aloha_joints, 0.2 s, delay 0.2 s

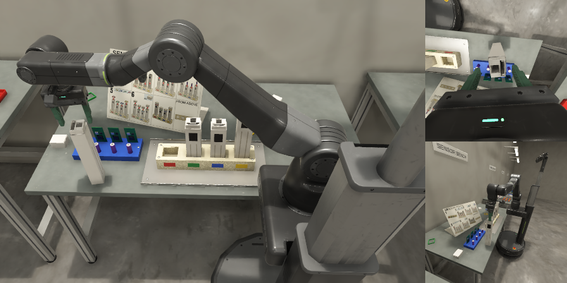R joints -82 63 32 0 85 71, 221 702 293, 0 0 -100, -19 98 0, 71. Torso joints 499. Base. Camera -469 282 926, 70 0 -72, 2 -100 2
[-1.434, 1.102, 0.553, 0.003, 1.489, 1.244, 0.64, 0.499, 0.000, 0.000, 0.000]

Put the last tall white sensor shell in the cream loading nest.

[-1.433, 1.121, 0.562, 0.003, 1.460, 1.244, 0.64, 0.499, 0.000, 0.000, 0.000]
